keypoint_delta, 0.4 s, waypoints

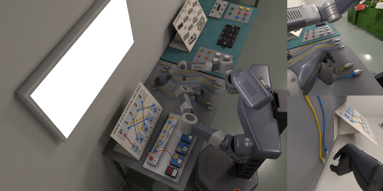R -71 1577 1166, -74 57 36, -45 -2 -89, 9, tips 15 29 124, 15 63 125, 6 44 74, -10 40 66, -21 39 60. L 249 1594 1004, 42 88 -21, -45 0 -89, 8, tips 18 -30 106, 18 -64 107, 7 -43 75, -10 -40 66, -21 -39 59. Base. Camera 1633, -9 83 55, 99 11 0

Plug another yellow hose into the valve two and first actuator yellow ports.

R501545498498499496502499504t500500500i500500500m500500500r500500500l500500500 L501502498496500497500500505t500500500i500500500m500500499r500500500l500500500 B500500500
